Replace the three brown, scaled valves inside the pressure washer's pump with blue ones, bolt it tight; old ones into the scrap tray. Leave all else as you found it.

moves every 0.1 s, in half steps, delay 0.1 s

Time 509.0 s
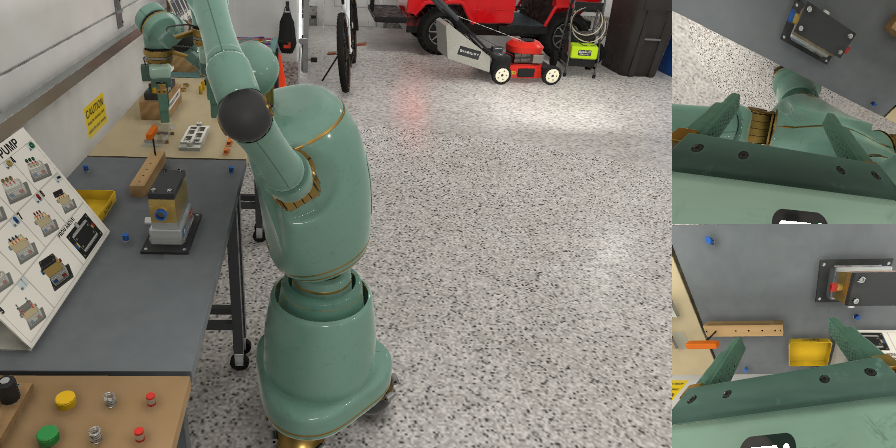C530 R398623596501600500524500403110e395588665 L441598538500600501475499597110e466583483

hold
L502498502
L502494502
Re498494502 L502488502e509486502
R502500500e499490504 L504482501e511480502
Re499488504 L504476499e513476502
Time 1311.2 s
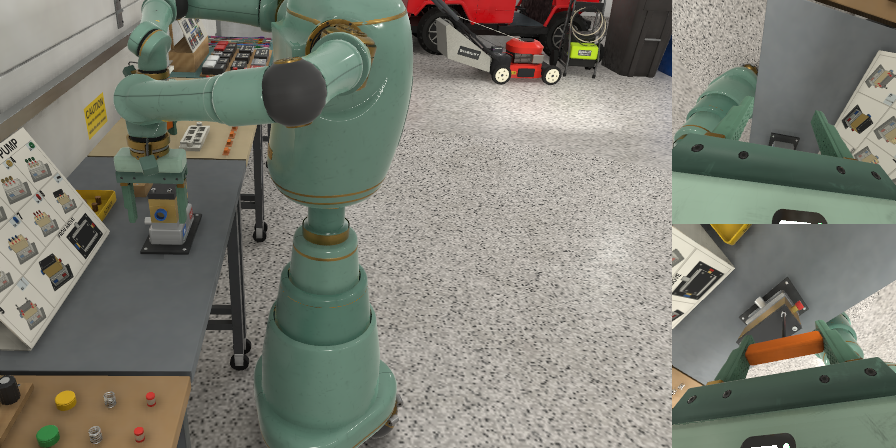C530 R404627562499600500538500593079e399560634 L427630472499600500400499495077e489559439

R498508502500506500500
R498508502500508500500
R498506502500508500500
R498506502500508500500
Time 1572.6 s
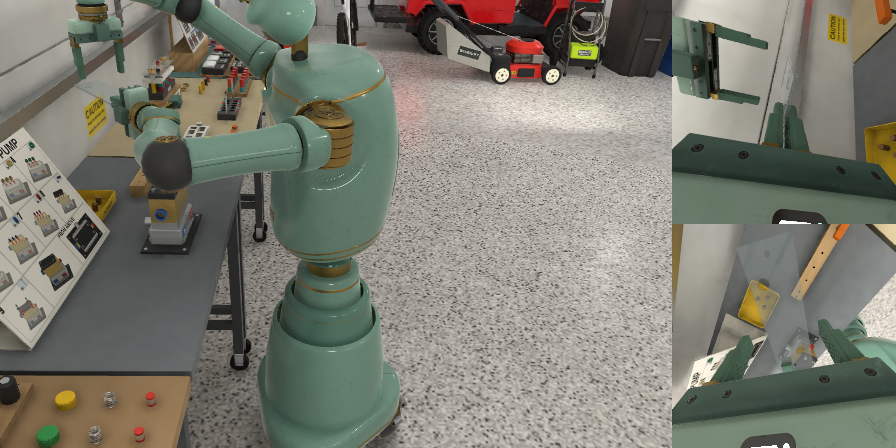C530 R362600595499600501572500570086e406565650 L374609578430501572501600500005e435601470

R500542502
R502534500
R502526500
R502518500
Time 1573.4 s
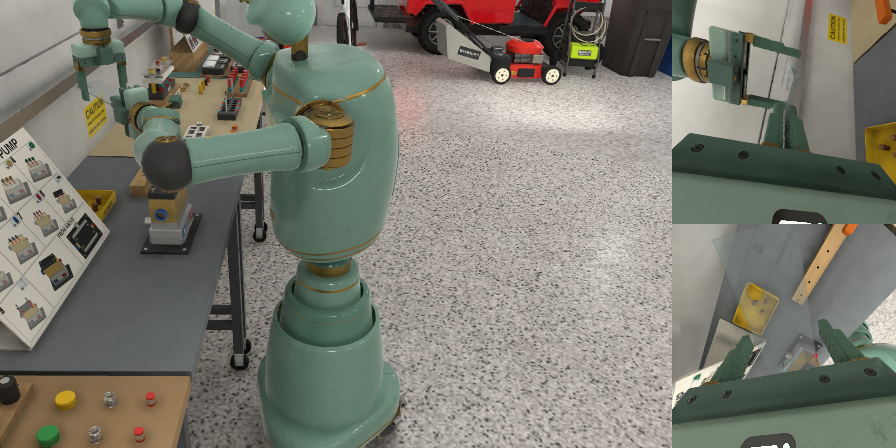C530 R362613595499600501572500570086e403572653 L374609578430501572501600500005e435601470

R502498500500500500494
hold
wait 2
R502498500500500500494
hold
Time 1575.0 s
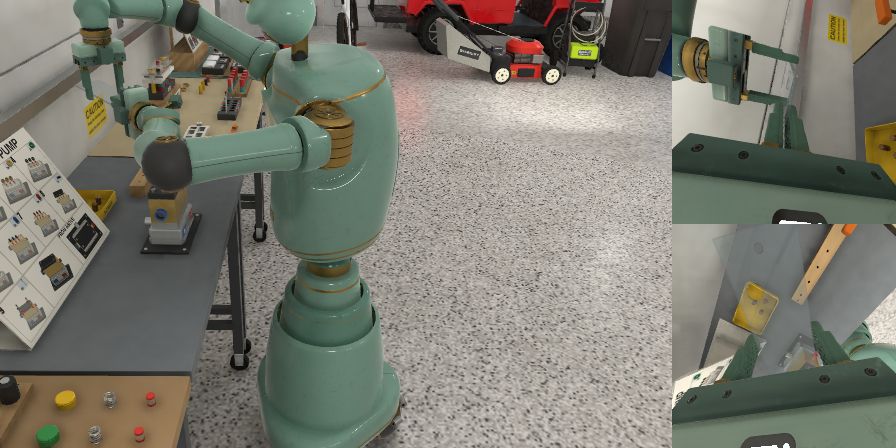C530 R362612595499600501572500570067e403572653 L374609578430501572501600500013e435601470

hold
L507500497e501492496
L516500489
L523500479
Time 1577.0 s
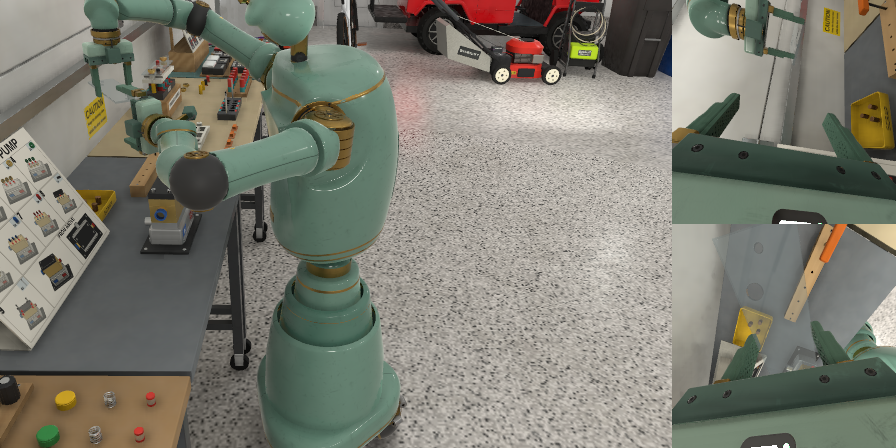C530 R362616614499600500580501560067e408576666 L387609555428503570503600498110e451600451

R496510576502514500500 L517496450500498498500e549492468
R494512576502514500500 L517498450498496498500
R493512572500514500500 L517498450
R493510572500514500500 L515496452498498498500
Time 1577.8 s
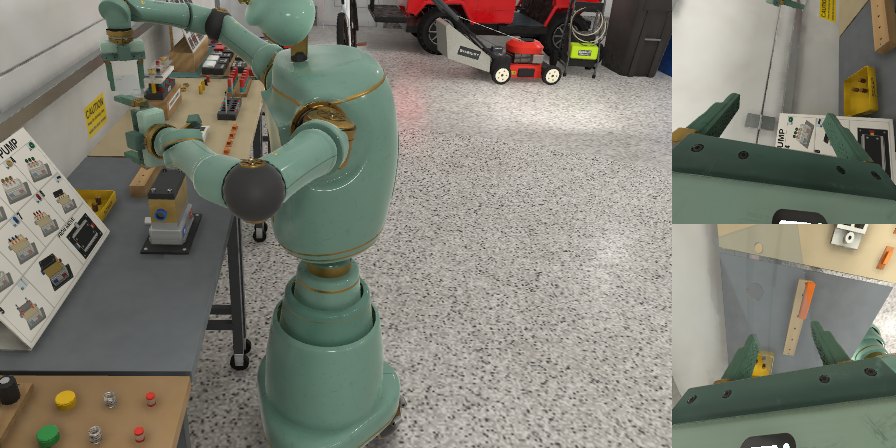C530 R359622647500600501591500541067e418582683 L394608533426507567506600496110e475597439

R497512572500514500500 L517498448
R496514574500514500500 L519496448500498498500
R496512574502514500500 L521498449498498498500
R495512572502516500500 L521498451498498498500
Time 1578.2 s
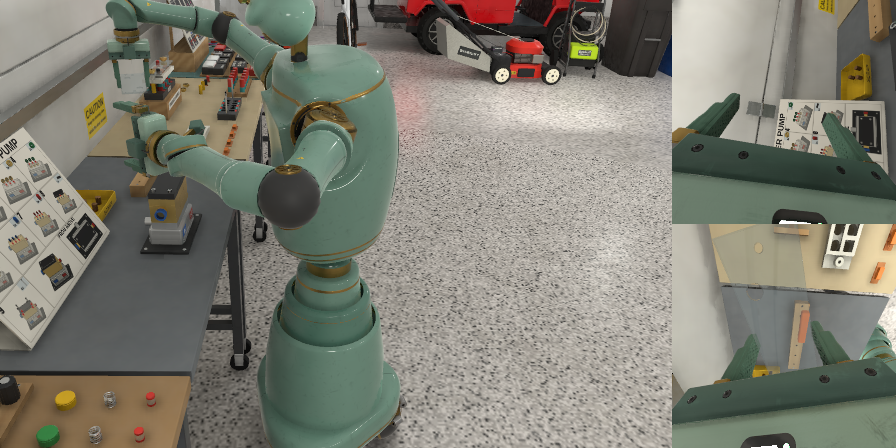C530 R358625663500600500595500531067e423586689 L398608521425509565507600495110e488597435

R497518568500514502500 L520498454497496496500
R498522564500512502500 L518498456
R499522551502510500500 L516498464
R500522535502508500500 L511498473500498498500
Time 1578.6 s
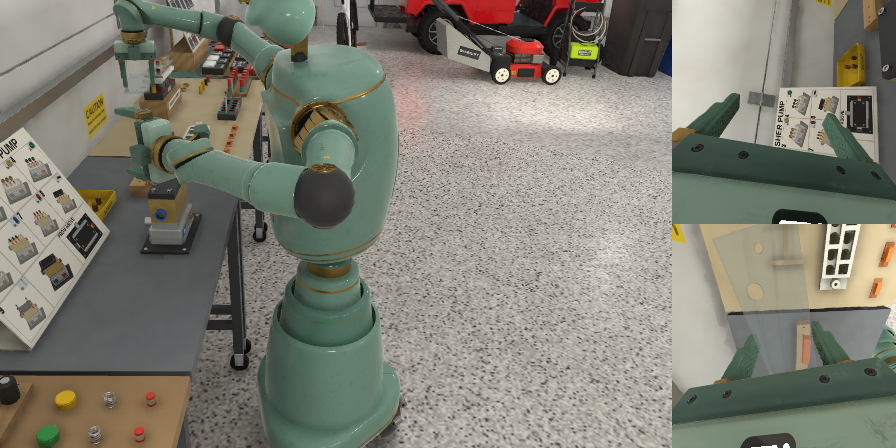C530 R357630677500600500598500521067e426589692 L402608512424511564509599494110e501596434

R501520526 L510496478
R503520526500504500500 L510496478
R504524530500506500500 L512498477e527526501
R502528534500506500500e507512507 L515502471498498498500e533550500
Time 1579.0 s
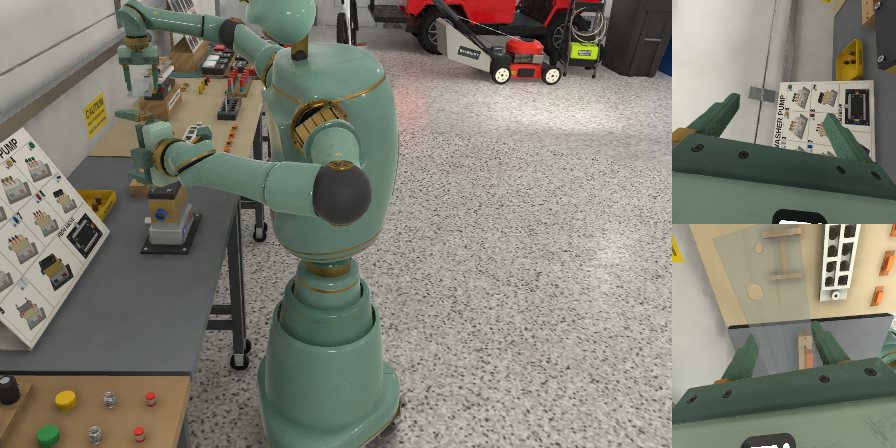C530 R357634684500600501599500517067e428591693 L404607507423511563509599494110e507595434

R503532536500506500500 L515500463e541558502
R502530544500508502500 L521496449495494497500e552560506
R504540552500510500500 L527500448e549554509
R501544557500510500500 L524500453498498498500e541540511
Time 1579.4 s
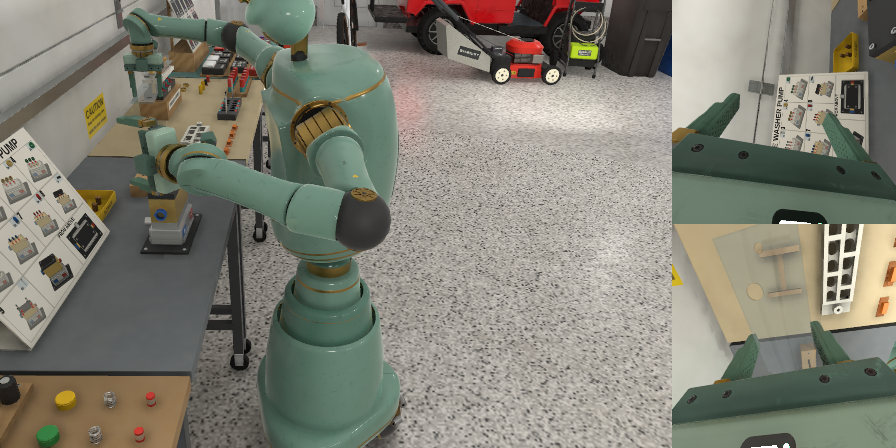C530 R358642693500600500599500511067e430593695 L408607498422513561510599492110e515606435

R501548557500510500500 L517502452497498496500e537532511
R501550551502508502500 L519498452498498498500e535526512
R503554538502506502500 L523494451498498498500
R504564524 L521498451498496498500
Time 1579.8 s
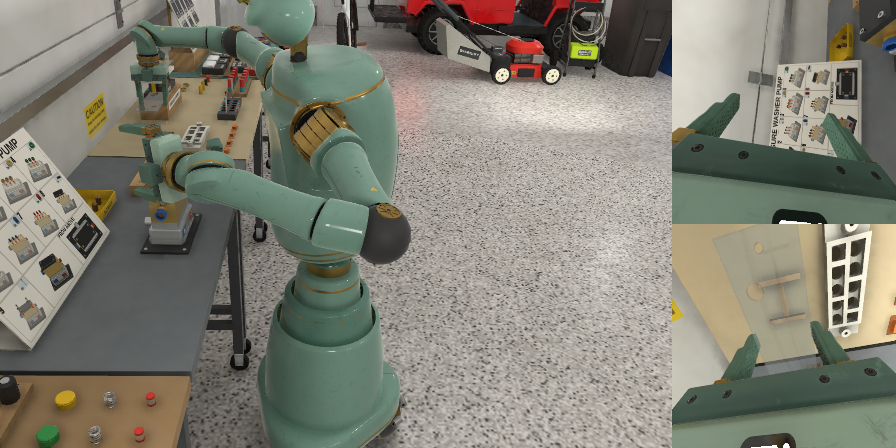C530 R358653704500600501600500504067e430597696 L412608488421515560513599491110e524614438

R502568512500502500500 L517496452
R505570503 L518498454500498498500
R504564499 L520498455500498498500
R502550500 L516498464498498498500e512518510
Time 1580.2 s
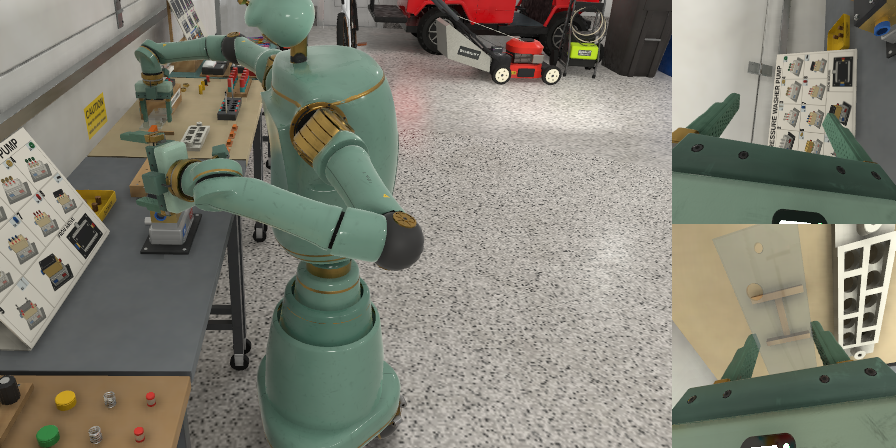C530 R359669707501600501600499503067e429602695 L416607477420517558514599490110e529618440

R502532500 L510500476
R502516500500500502500 L506500489
hold
L500498500
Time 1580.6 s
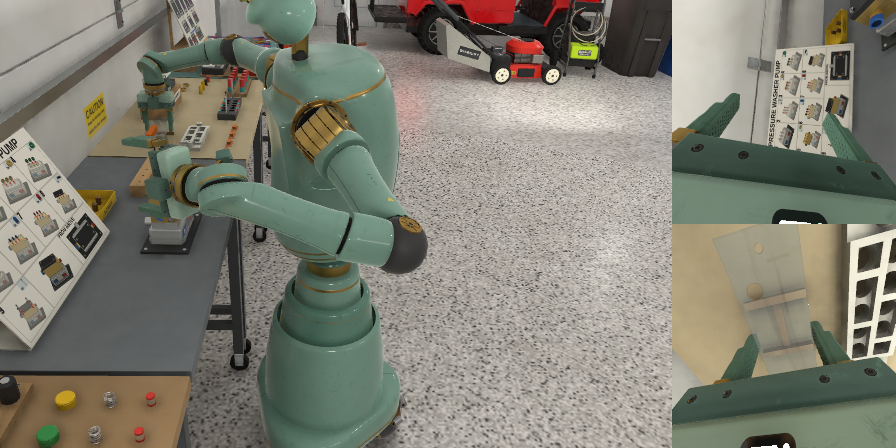C530 R359675707500600501600500503067e428603695 L419607473420518557515598490110e531621442

hold
hold
R500502502
R500506502
R498508502
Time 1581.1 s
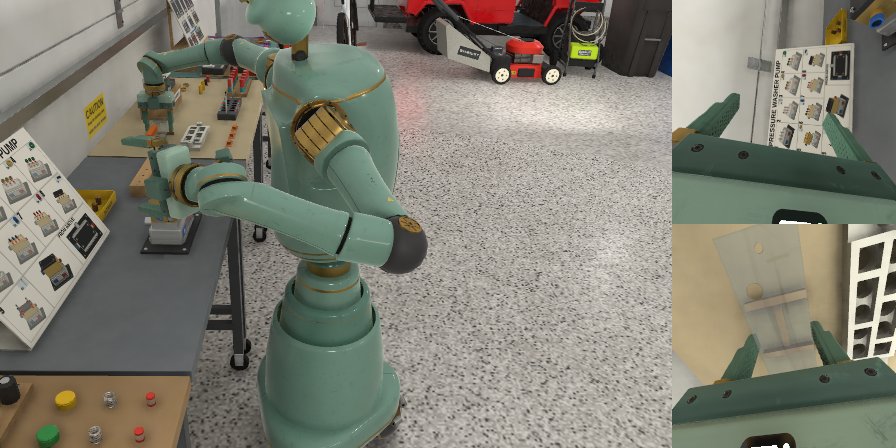C530 R359676707500600501600500503067e428603695 L418607472420518557515598490110e531621442

R498510502
R498510500
R500510500
R500510502
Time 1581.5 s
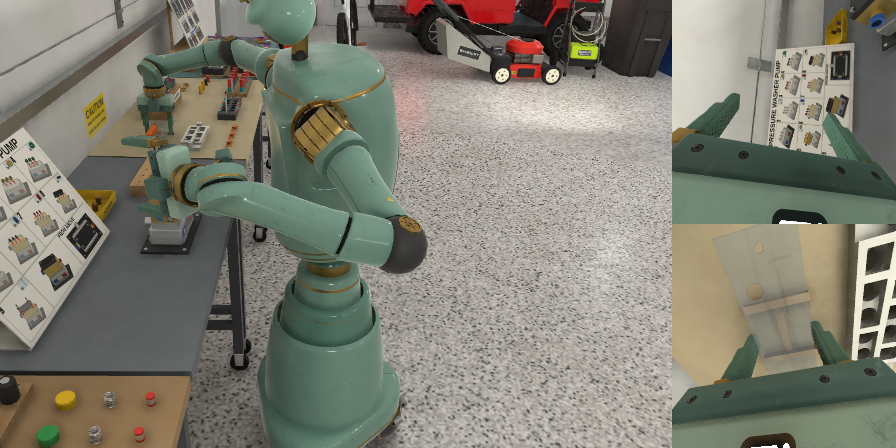C530 R358678707500600501600500503067e427604694 L418607473420518557515598490110e531621442

R500508502
R502504500
R502504500
R500504500
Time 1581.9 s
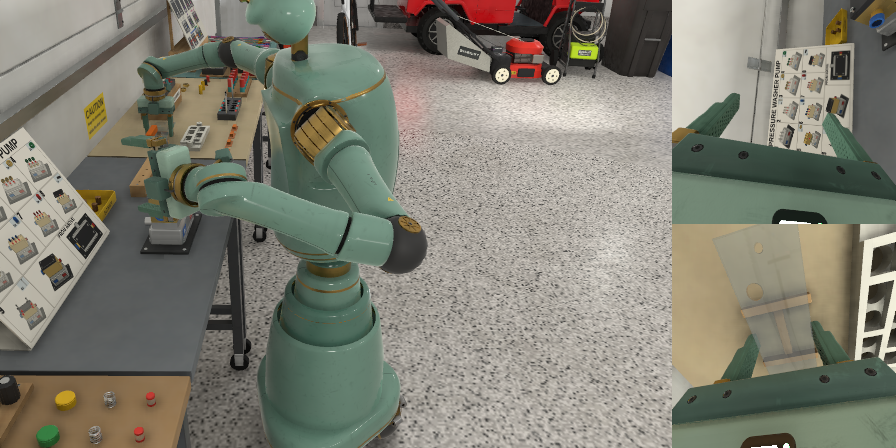C530 R358680707500600501600500503067e427605694 L418607473420518557515598490110e531621442

R500504500
hold
R502500502
hold
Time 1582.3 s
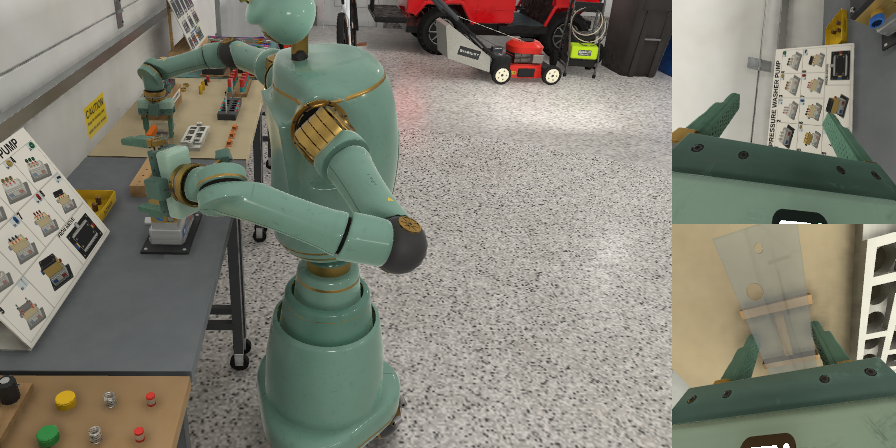C530 R358681707500600501600500503067e427605694 L418607473420518557515598490110e531621442

R500500500
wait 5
R500500500
hold
R500500500
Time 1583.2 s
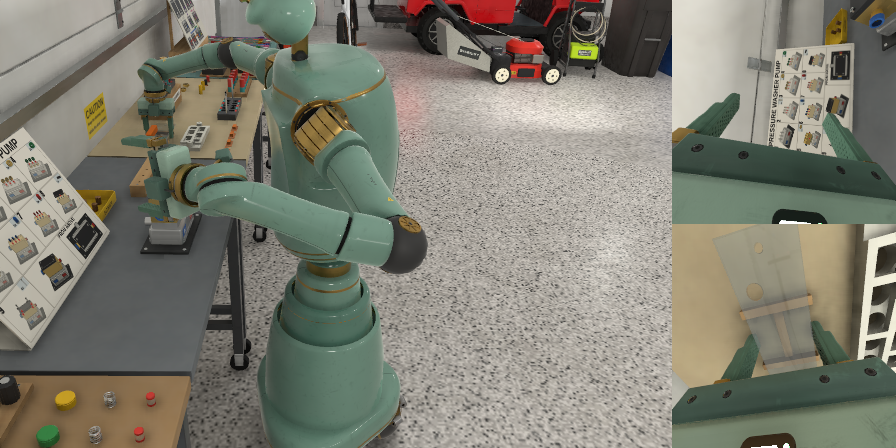C530 R358681707500600501600500503067e426605694 L418607473420518557515598490110e531621442

hold
R502502498
hold
R500498500
R500498500
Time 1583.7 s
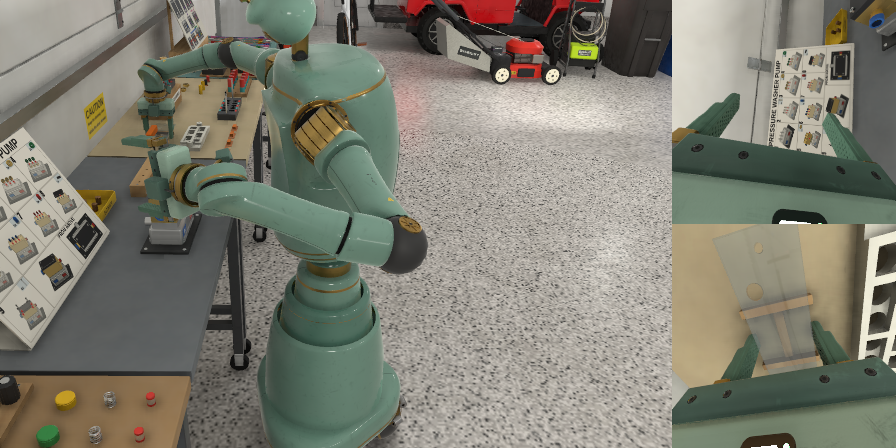C530 R358682707500600501600500503067e426605694 L418607473420518557515598490110e531621442

hold
R502500500
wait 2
R502500500500500498518
hold
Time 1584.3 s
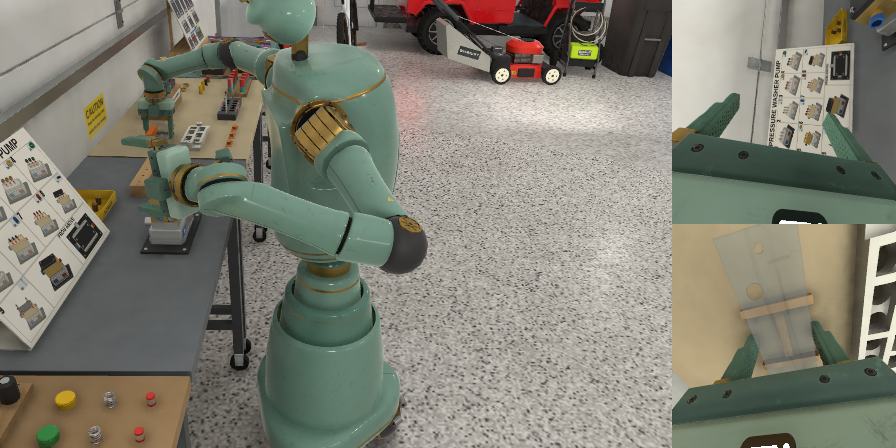C530 R358682707500600501600500503067e426605694 L418607472420518557515598490110e531621442

hold
R500498500
R500496500
R500490498
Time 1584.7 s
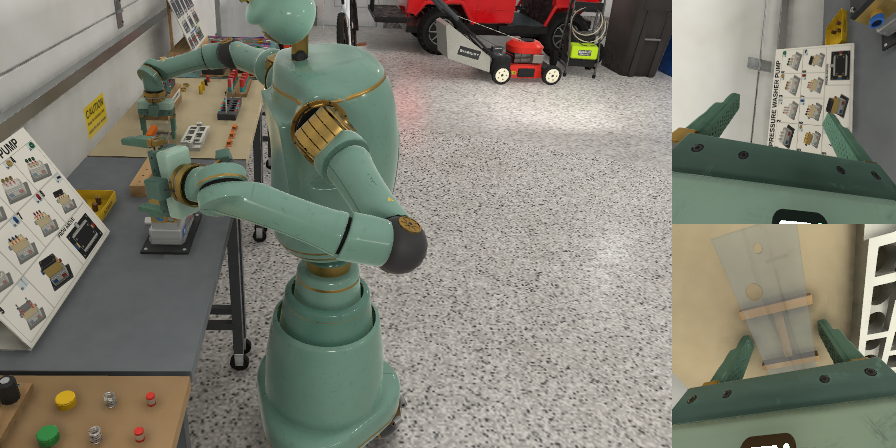C530 R358682707501600501600499503085e426605693 L418607473420518557515598490110e531621442

R502482500
R502472502
R500462502
R500448500
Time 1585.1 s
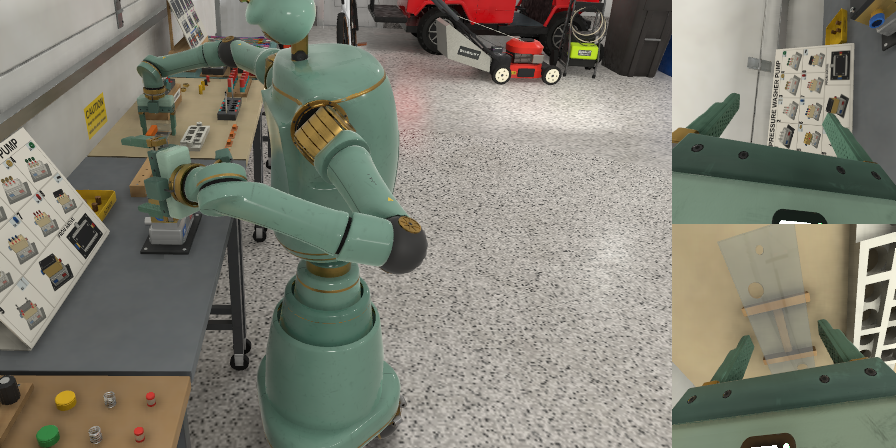C530 R358678707500600501600500503085e427604694 L418607473420518557515598490110e531621442

R500442498500500500525
R500450498
R500458500
R500446500
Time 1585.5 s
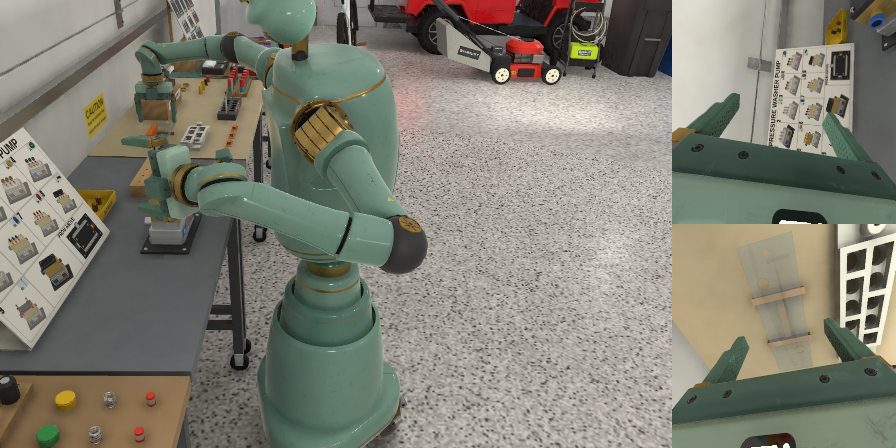C530 R358667707500600501600500503110e429601695 L418607472420518557515598490110e531621442

R502428498500498500500
R506418489500496500500
R510418478500492500500
R516422466500488498500
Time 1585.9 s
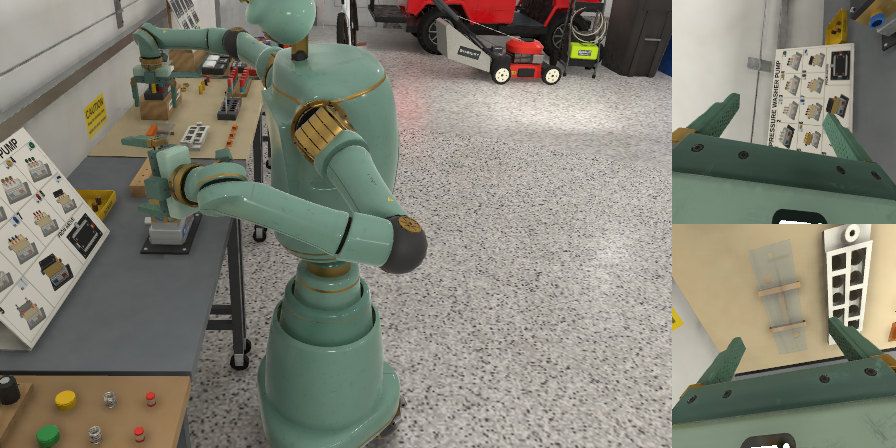C530 R359652706500600501600500505110e431597696 L418607473420518557515598490110e531621442

R523426459500486498500
R526426456500486498500
R526424456500486498500
R523426459500486498500
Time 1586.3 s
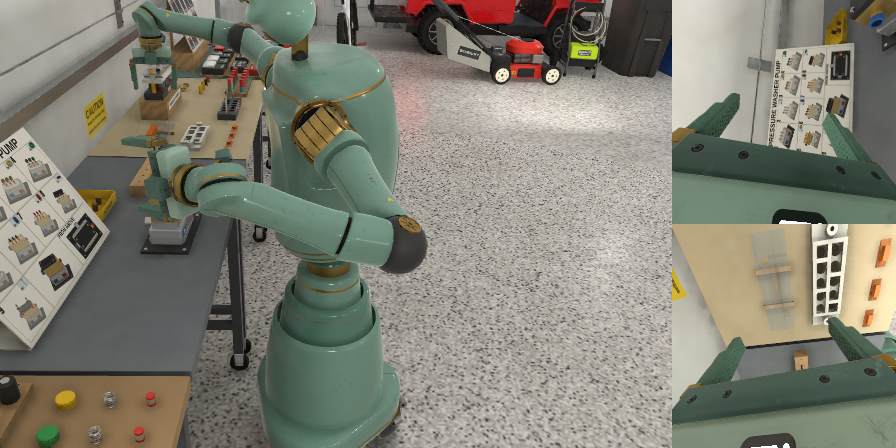C530 R363635698500600501599500514110e434594698 L418607473420518557515598490110e531621442

R519434462500486500500
R513452471500490498500
R509470484500494498500
R505488493
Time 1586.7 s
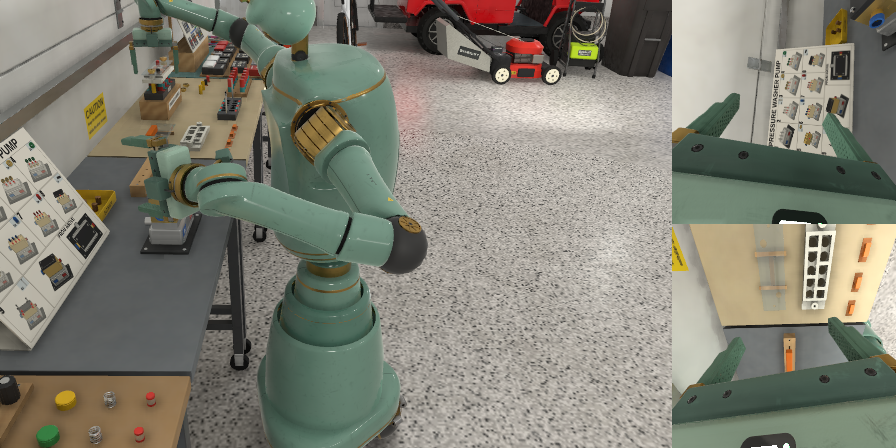C530 R367621690500600501597500523110e435591698 L418607472420518557515598490110e531621442

R502498498
hold
hold
hold
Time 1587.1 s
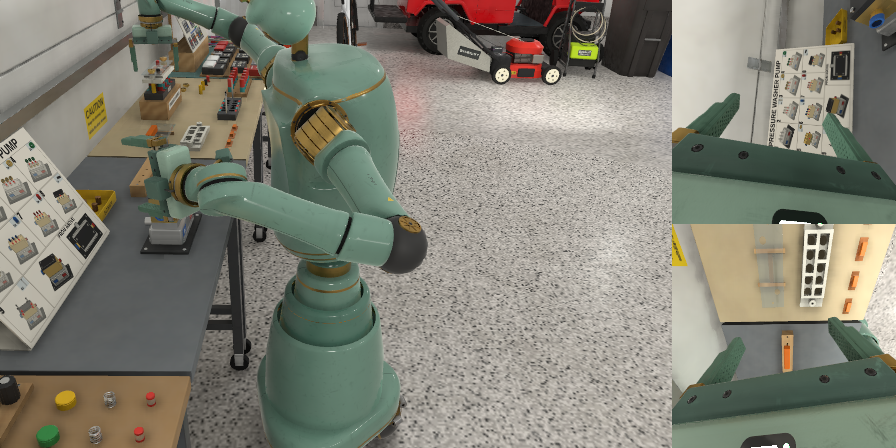C530 R367620689500600501597500524110e435590697 L418607473420518557515598490110e531621442

hold
hold
hold
hold
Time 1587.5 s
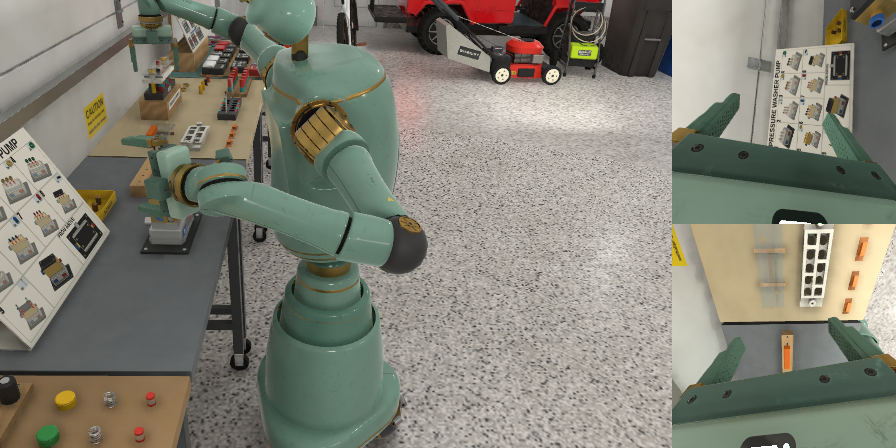C530 R367620689500600501597500524110e435590697 L418607473420518557515598490110e531621442

hold
hold
hold
hold
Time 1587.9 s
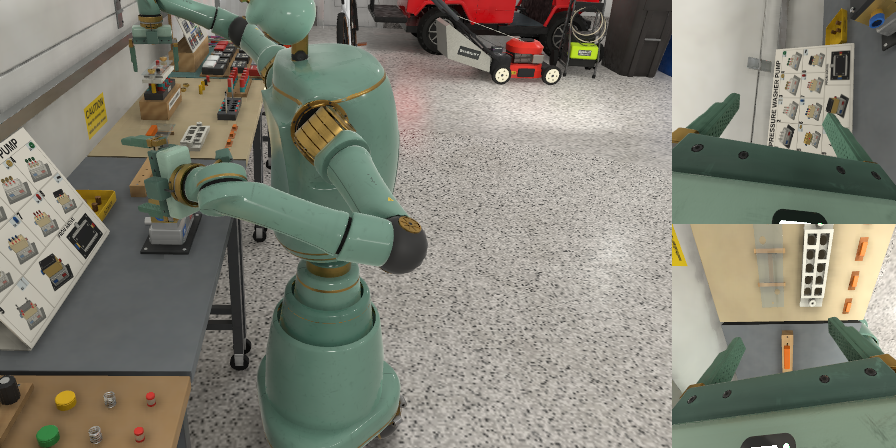C530 R367620689500600501597500524110e435590697 L418607473420518557515598490110e531621442

done
